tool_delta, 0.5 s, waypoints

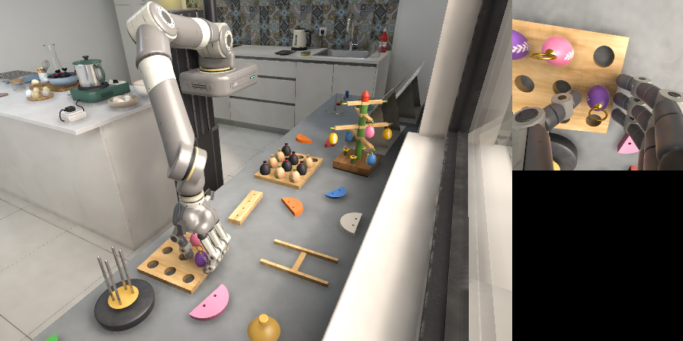R -170 609 654, 0 100 0, 93 0 -37, 48, tips 0 -37 176, 30 34 178, 0 34 178, -30 34 178. Base. Camera 1451, -2 48 88, 100 3 0

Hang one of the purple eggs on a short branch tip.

R500500501500500500490t500505500i500495500m500495500r500495500 B500500500
